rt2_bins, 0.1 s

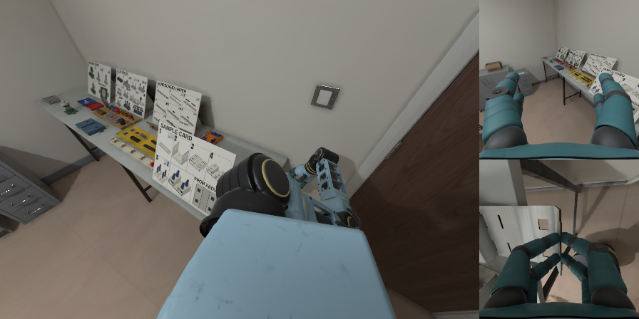R -104 -606 19, 34 -16 -93, -85 37 -38, 0, tips 19 -5 128, 19 8 130, -19 8 131, -19 -5 129. L 453 141 517, 62 -78 -7, -78 -62 -6, 112, tips 19 66 131, 19 -66 131, -19 -66 131, -19 66 131. Base. Head -80 44. Camera 64 -81 641, 13 -71 -70, -98 -18 0

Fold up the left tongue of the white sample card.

0 128 128 128 128 128 128 255 128 126 128 128 130 128 128 130 128 128 126 128 128 128 128 128 128 128 0 128 128 128 128 128 128 128 128 128 128 128 128 128 128 128 128 128
